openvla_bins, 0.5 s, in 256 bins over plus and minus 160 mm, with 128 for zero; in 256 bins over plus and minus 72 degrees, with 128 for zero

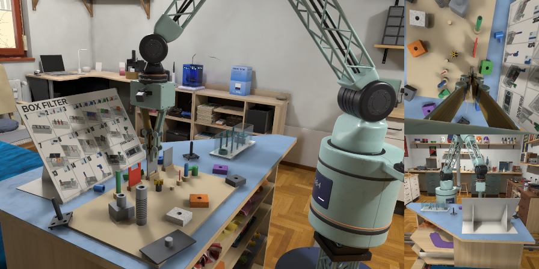R -165 64 1037, -6 96 29, -88 -18 43, 3. Base. Camera 465, 6 -96 -29

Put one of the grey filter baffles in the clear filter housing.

144 68 125 126 150 134 0 128 128 128
